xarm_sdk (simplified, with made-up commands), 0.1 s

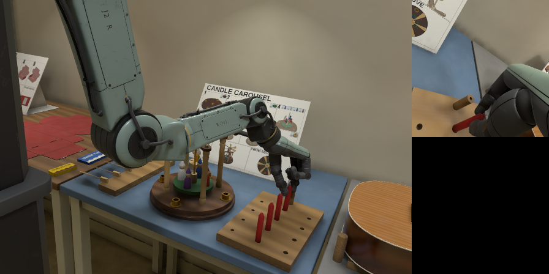R 597 -226 91, -5 -22 -97, 84 -53 8, 1, tips 19 42 149, 21 73 150, 8 53 90, -13 49 80. Base. Camera -276 -415 527, 83 44 -34, 49 -87 7
arm.set_servo_cartesian([597.2, -225.5, 91.1, 175.1, 12.3, 56.5])
arm.set_gripper_position(8)
arm.move_thumb(19.0, 42.4, 149.2)
arm.move_index(21.3, 72.5, 150.2)
arm.move_middle(7.8, 52.7, 89.8)
arm.move_ring(-13.4, 48.5, 79.5)
base.move(0.0, 0.0, 0.0)

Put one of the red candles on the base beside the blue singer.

arm.set_servo_cartesian([597.2, -225.6, 93.0, 175.1, 12.3, 56.6])
arm.set_gripper_position(0)
arm.move_thumb(20.0, 53.4, 145.2)
arm.move_index(22.3, 63.5, 147.2)
arm.move_middle(7.8, 51.7, 85.9)
arm.move_ring(-13.4, 48.5, 75.6)
